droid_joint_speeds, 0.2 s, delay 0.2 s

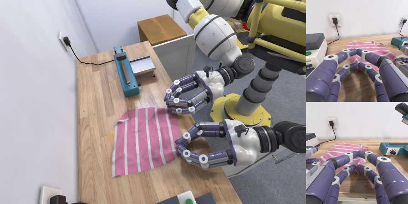R joints 116 16 -115 111 -144 98 27, 863 -143 916, 91 -32 -24, -33 -94 0, 0, tips 29 -6 235, 29 12 236, -29 11 235, -29 -14 236. L joints 91 37 -88 98 -142 25 -37, 970 30 914, 74 -63 -24, -65 -76 1, 0, tips 29 8 235, 29 -10 236, -29 -9 235, -29 15 236. Torso joints 378. Camera 1152 144 1469, -34 -51 -79, -76 64 -8

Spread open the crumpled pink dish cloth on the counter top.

[0.06, 0.06, 0.07, 0.00, 0.06, -0.08, -0.10, 1.00, 0.000, 0.000, 0.000, 0.000, 0.000, 0.000, 0.000, 0.000, 0.000, 0.000, 0.000, 0.000, 0.10, -0.02, 0.00, 0.02, 0.14, 0.08, -0.04, 1.00, 0.000, 0.000, 0.000, 0.000, 0.000, 0.000, 0.000, 0.000, 0.000, 0.000, 0.000, 0.000, -0.002]
